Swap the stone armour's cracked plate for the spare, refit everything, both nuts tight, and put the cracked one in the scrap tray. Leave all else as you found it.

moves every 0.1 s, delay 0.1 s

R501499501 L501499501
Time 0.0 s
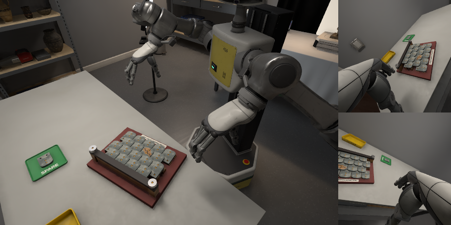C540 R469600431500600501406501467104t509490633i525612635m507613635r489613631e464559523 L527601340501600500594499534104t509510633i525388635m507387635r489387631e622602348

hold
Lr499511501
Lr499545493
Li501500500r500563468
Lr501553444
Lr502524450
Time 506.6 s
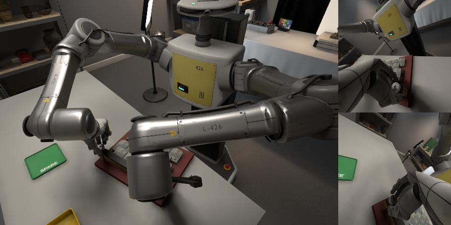C540 R434625362501600499474501597032t515527634i526574636m507575636r489544571e429549416 L489625327500600499527499404032t515474634i526425635m507425635r489456571e575555325

R500498502500451501500e507477509 L501498502501451501500
R500498503500451501500e502478513 L501498503500451501500
R500498502500451501500e497481517 L501499503500450501500
R499499502500451501500e492483520 L500499502500451501500
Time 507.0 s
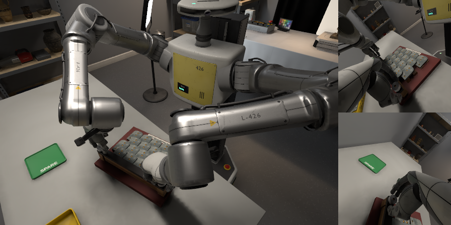C540 R434625361501600500418501557032t515527634i526574636m507575636r489544571e430539422 L490625327501600500582499443032t515474634i526425635m507425635r489456571e590547331

R500499502500459500500e490488519 L499498503500459501500
R500499502500471500500 L499498504500471501500
R500499501500478500500 L499499503499478501500
R500499501500480500500 L500499500499480501500e482465523
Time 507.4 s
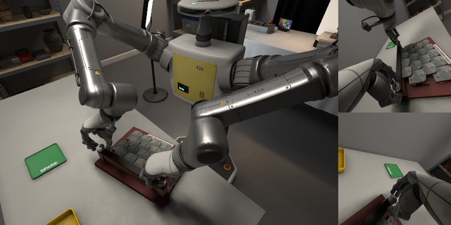C540 R434625361500600501400500508032t515527634i526574636m507575636r489544571e426535429 L490625328500600501600500493032t515474634i526425635m507425635r489456571e589531341

R500499502500481500500 L501498502500481500500e493484511
R500499503499475500500 L501500506501476499500e515519489
R500499502500467500500 L501500504500467500500e525541474
R500499502500460500500 L500498500499459501500e516544473
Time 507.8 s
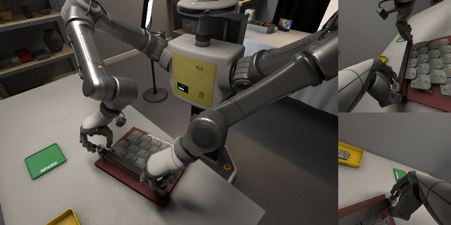C540 R435625361500600501403500475032t515527634i526574636m507575636r489544571e421533436 L490625329502600502597498525032t515474634i526425635m507425635r489456571e593534339

R499498502500456500500 L498497500499455502500e495527480
R497499503500453499500 L497499502500452501500
R497498503500452499500 L497498503500452500500
R498500503499452499500e467523537 L498499503500452499500e449481504
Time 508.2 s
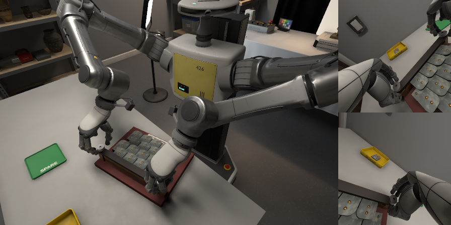C540 R435625362498600502438501422032t515527634i526574636m507575636r489544571e408537451 L490624328499600502562499579032t515474634i526425635m507425635r489456571e586539334

R500499501499453499500 L499500502500453499500e444478509
R499499500499458499500 L500499502500458499500
R498499500499476499500 L500499502500475498500
R499499500499492498500
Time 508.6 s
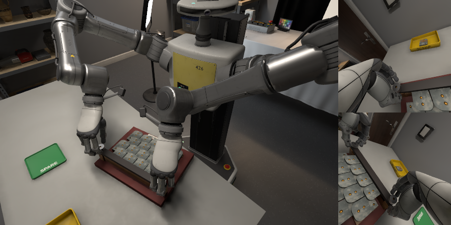C540 R435625362497600501495501400032t515527634i526574636m507575636r489544571e399546461 L489624329497600501505499600032t515474634i526425635m507425635r489456571e569532337

R502498500
R502499501500500499500
hold
R500500501
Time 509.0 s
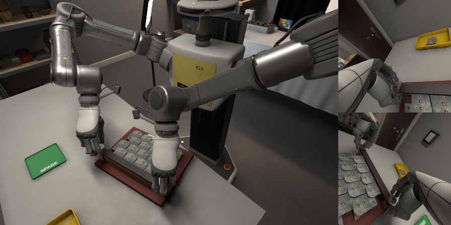C540 R435625362498600501497501400032t515527634i526574636m507575636r489544571e398547462 L489624329499600501502499600032t515474634i526425635m507425635r489456571e568532338

hold
Ri500499500m500499500 Lt500498500i500501500
Rt501503500i500495500m500495500 Lt501495500i500504500m500504500
Rt501507501i500494500m500494500 Lt501494500i500505500m500505500
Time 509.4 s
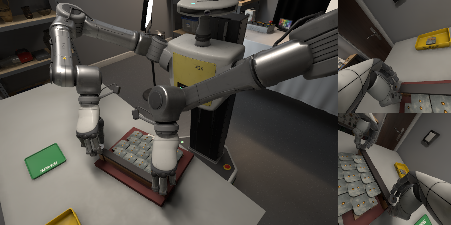C540 R435625362499600501497501400030t515527634i526573636m507574636r489544571e398547462 L489624329499600501502499600029t515472634i526426635m507426635r489456571e568532338

Rt501509501i500494500m500494500 Lt501495500i500505500m500505500
Rt501504500i500499500m500494500 Lt501495500i500505500m500505500
Ri499498499m500499499 Li500505500m500505500
Rt501506498i499496499m499497498 Lt500496498i500502499m499501499
Rt501510497i499493498m499496497r500500497 Lt501491497i499503498m499503498r500500497
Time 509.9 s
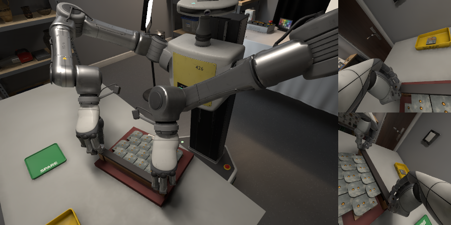C540 R435625362499600501497501400020t516533634i526569636m507569635r489544571e398547462 L489624329499600501502499600020t516468635i526432636m507431636r489456571e568532338

Rt501510497 Lt501487496i499505498m499505497
Rt501509498m500496499r500500497 Lt501488497m500505498r500500497
Rt500508498r500500497 Lt501488497r500500497
Rt500508498r500500497 Lt501488497r500500497
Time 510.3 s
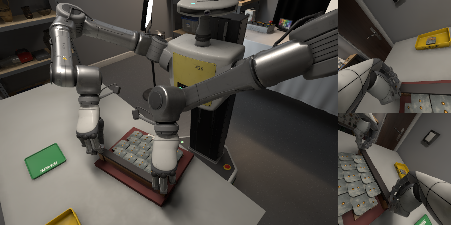C540 R435625362499600501497501400019t516534634i526569635m507569635r489544567e398547462 L489624329499600502502499600018t516466634i526432635m507432635r489456567e568532338

Rt500509498r500500497 Lt501488496r500500497
Rt500509498r500501497 Lt500488496r500499497
R501499501500508500500t500509498r500501497 L501499501500508500500t500488496i499506498r500499497
R501499501500520500500t500508498r500501497 L501499501499519500500t500489497r500499497
